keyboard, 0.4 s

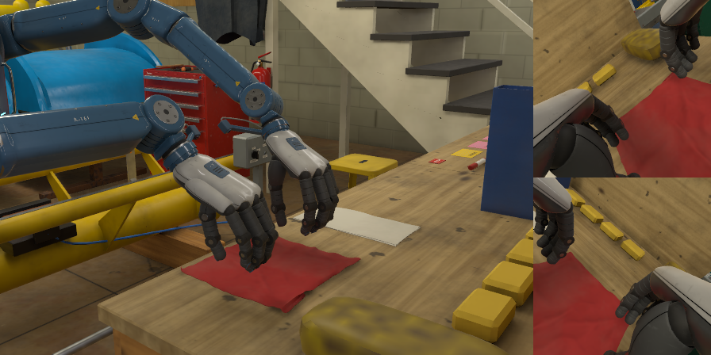R -53 413 936, 8 100 3, 92 -7 -39, 56, tips 21 28 177, 30 105 178, 6 105 178, -17 106 173, -39 109 155. L 58 420 1113, 0 100 -8, -68 6 73, 56, tips 21 -28 177, 30 -105 178, 6 -105 178, -18 -106 173, -39 -109 155. Camera 1345, 0 28 96, 100 1 0

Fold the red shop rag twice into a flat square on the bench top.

R> a5 f9 w2 i1 e5 j1 L> d8 f8 s4 i1 j1
